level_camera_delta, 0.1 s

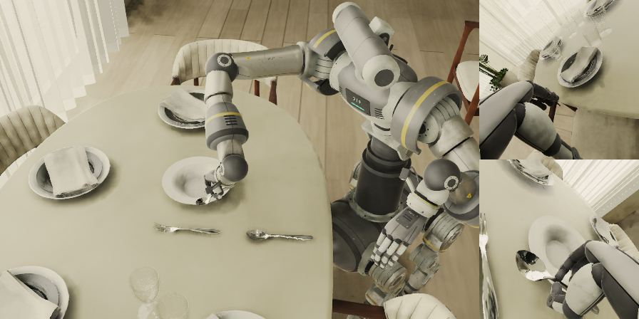R -82 1038 1047, 0 100 0, -55 0 84, 0, tips 14 29 91, 16 44 92, 5 37 54, -8 36 49, -18 34 44. L 333 872 710, 0 100 0, 80 0 60, 81, tips 13 10 103, 18 -89 104, 3 -90 105, -11 -90 102, -24 -88 86. Camera 1885, 0 65 76, 100 1 0

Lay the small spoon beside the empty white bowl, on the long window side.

R454499528500484500501t501505498i501496498m500500500r500500500l500500500 L500500500
